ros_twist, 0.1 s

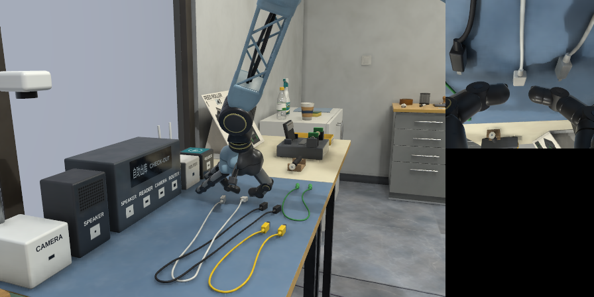R 657 -368 27, -3 -47 -88, 97 -22 9, 23, tips 0 -25 157, 30 124 158, 0 21 159, -30 122 160. Camera 603 678 382, 11 -97 -21, -99 -11 -1

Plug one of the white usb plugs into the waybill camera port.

twist: {linear: {x: 0.009, y: 0.000, z: -0.013}, angular: {x: 0.00, y: 0.00, z: 0.18}}
gripper: {position: 0.019}
thumb: {thumb_x: 0.000, thumb_y: 0.000, thumb_z: 0.000}
index: {index_x: 0.000, index_y: 0.000, index_z: 0.000}
middle: {middle_x: 0.000, middle_y: -0.010, middle_z: -0.001}
ring: {ring_x: 0.000, ring_y: 0.000, ring_z: 0.000}
